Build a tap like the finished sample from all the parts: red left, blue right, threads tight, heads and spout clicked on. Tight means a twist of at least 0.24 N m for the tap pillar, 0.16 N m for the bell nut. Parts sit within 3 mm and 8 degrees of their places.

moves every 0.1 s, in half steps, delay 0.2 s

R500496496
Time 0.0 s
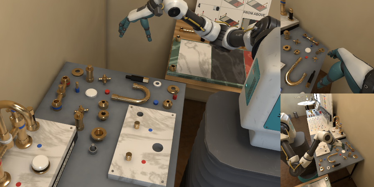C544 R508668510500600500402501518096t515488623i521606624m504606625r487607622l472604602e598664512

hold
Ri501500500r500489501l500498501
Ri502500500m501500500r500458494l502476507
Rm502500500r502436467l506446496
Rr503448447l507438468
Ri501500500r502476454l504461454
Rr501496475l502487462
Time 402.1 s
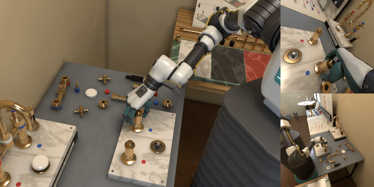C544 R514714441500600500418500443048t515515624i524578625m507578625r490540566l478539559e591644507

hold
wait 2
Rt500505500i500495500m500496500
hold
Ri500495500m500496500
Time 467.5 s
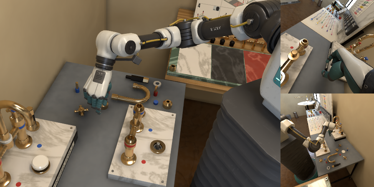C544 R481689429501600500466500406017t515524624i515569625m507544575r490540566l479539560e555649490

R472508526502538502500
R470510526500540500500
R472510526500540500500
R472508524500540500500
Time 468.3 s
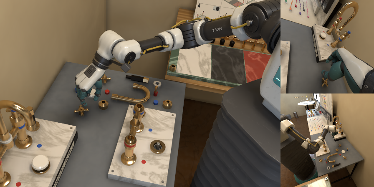C544 R469693440501600500422501437017t515524624i515569625m507544575r490540566l479539560e559650492

R476510528500540500500
R478512538502540502500
R480514544502538502500
R480514548502540500500
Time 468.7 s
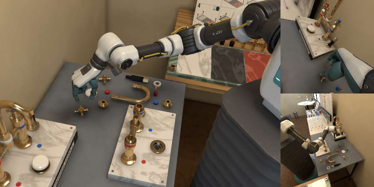C544 R464696446501600500408501461017t515524624i515569625m507544575r490540566l479539560e559655488

R480514548500540500500
R480516550500540500500
R482516550502540500500
R480516550502540500500
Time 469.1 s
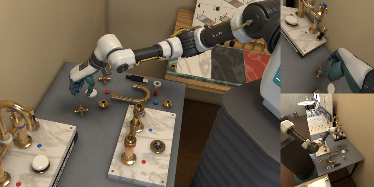C544 R460699456501600499401501488017t515524624i515569625m507544575r490540566l479539560e559656486

R478514550502540502500
R478518550502540502500
R478518548502540500500
R480518548500540500500
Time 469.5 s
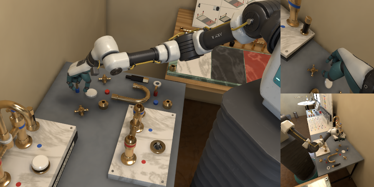C544 R456703465501600500401501512017t515524624i515569625m507544575r490540566l479539560e558658483

R480516552500538500500
R480518564502538502500
R480522572502534500500
R486524574502528500500
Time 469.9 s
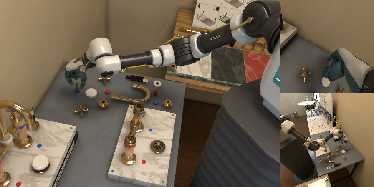C544 R451707476501600499409501541017t515524624i515569625m507544575r490540566l479539560e554659478

R490522566502518500500
R496518548502510502500
R498510528500506502500
R502504512
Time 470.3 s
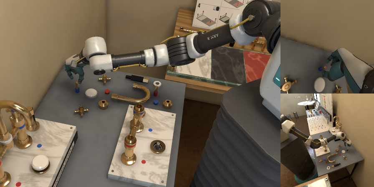C544 R447713490501600500417501556017t515524624i515569625m507544575r490540566l479539560e549658475

hold
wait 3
R502498500
R502502502
R502508502
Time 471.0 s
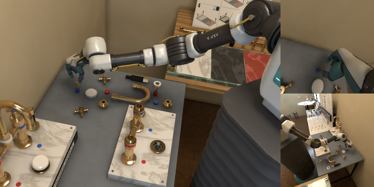C544 R447714493500600500418501557017t515524624i515569625m507544575r490540566l479539560e548657475

R504516500
R504522498
R504524500
R502522500
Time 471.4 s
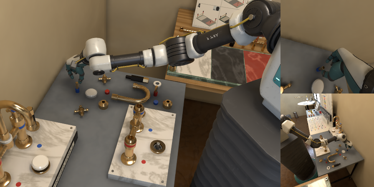C544 R447717494500600500418501557017t515524624i515569625m507544575r490540566l479539560e548658474

R504520498
R504514496
R504506496
hold
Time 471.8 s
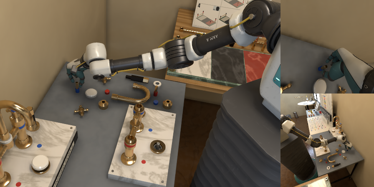C544 R447722494501600500418501557017t515524624i515569625m507544575r490540566l479539560e547659471

hold
R502496500
hold
hold
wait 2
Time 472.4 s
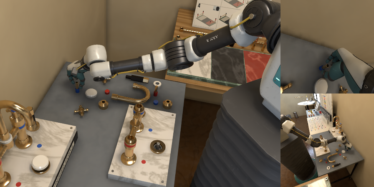C544 R447723494500600500418501557017t515524624i515569625m507544575r490540566l479539560e547659470

hold
R504494498
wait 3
R504496502
hold
hold
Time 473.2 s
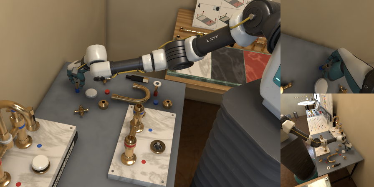C544 R448723493500600500418501557017t515524624i515569625m507544575r490540566l479539560e547659470

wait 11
Rt500505500i500496500
hold
Rt500505500i500496500
Rt500504500i500496500
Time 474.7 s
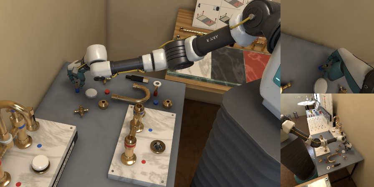C544 R448723494500600500418501557014t515526624i515568625m507544575r490540566l479539560e548659471

Rt499504500i500496500
Ri500496500
Rt500504500i501495500
Rt500504500i500495500
